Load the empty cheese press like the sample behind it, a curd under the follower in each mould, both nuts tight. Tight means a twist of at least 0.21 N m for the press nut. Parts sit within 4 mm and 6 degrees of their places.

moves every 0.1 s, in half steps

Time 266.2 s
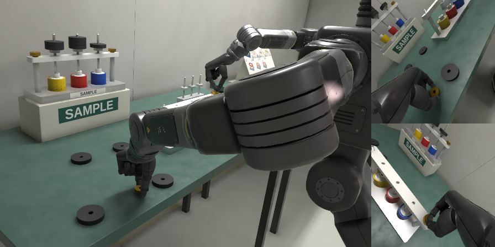C520 R535564532499600499405500531000t514527623i520535618m507545563r490543556l478541551e629515562 L484599408500600500539500408012t515472624i515435626m507455563r490457556l478458551e528520324

Rt502509498i500502501
Rt502507498i500503501 Lt500488497
Ri499503502
R498502503t501506499
Ri499502501
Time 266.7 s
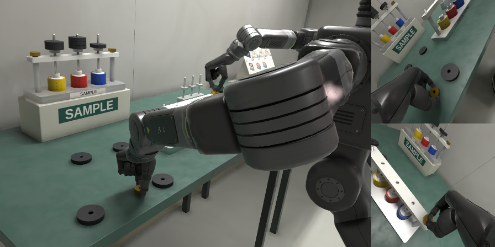C520 R535564533499600499405500531001t515526623i519538620m507545563r490543556l478541551e629515562 L484599408500600500539500408012t514472624i515435626m507455563r490457556l478458551e528520324

Rt501506499
R498502503i500501500
Rt501505499
hold
hold
hold
hold
Ri500501501
hold
hold
hold
Rt501505499
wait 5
Lt502488497
hold
hold
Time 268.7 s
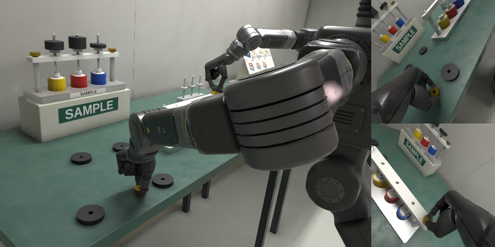C520 R535564533499600499405499531003t515525623i519541621m507545563r490543556l478541551e629515562 L484599408500600500539500408012t514472624i515435626m507455563r490457556l478458551e528520324

hold
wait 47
R498498503t501504500i499503501r499500501
R499494502t501499501i498516504m500499505r499500503l500499501
R502492501t500494501i496530504m500498508r500498508l501498506
R507492500500502500500t500493501i497531503m500500507r500499506l501498507
